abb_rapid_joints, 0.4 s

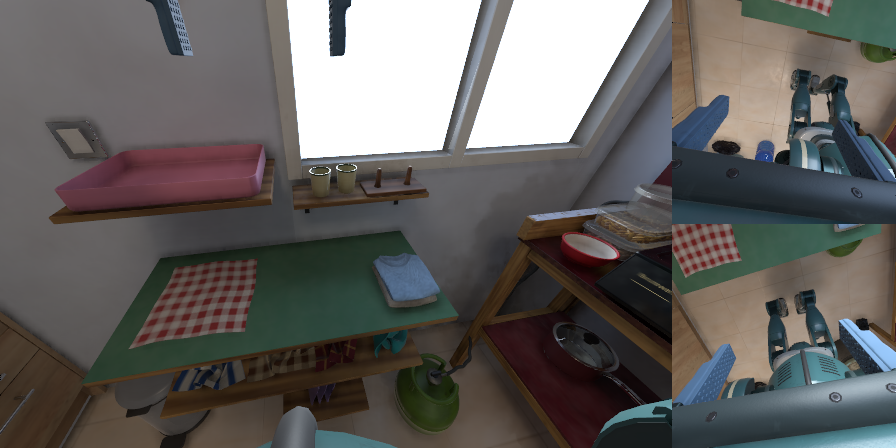R joints 145 2 -94 58 -40 115 -114, 352 15 563, 0 0 -100, 0 -100 0, 110. L joints -1 133 43 95 -37 115 -144, 290 299 534, 0 0 -100, 0 -100 0, 110. Torso joints 402. Base. Head -8 35. Camera 116 -12 547, 81 -11 -57, -14 -99 0
T_ROB_R: MoveAbsJ [144.6,2.4,-93.9,58.1,-39.9,115.2,-114.3], vmax, fine, tool0;
T_ROB_R: g_MoveTo 110.0;
T_ROB_L: MoveAbsJ [-1.0,133.3,43.3,94.9,-36.7,115.1,-144.1], vmax, fine, tool0;
T_ROB_L: g_MoveTo 110.0;
Set_torso [402.2];
Set_base [0.0,0.0,0.0];
Set_head [-8.0,35.1];

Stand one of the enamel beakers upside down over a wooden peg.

T_ROB_R: MoveAbsJ [144.6,2.5,-93.8,58.3,-39.9,115.1,-114.3], vmax, fine, tool0;
T_ROB_L: MoveAbsJ [-1.0,133.5,43.3,94.9,-36.6,115.1,-144.0], vmax, fine, tool0;
Set_base [0.8,57.2,1.2];
Set_head [-7.9,35.0];
